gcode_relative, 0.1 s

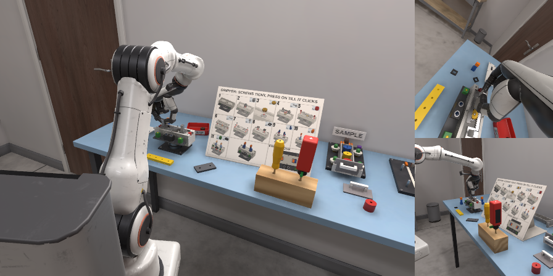R 667 41 926, 0 -1 -100, 46 89 -1, 0, tips 24 51 154, 26 78 157, 9 64 89, -14 61 80, -31 59 72. Base. Camera -353 -218 1391, 89 6 -46, 8 -100 2

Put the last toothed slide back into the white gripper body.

G91 G1 X-0.1 Y-1.1 Z-1.7 A1.5 B-0.6 C0.0 S0.5
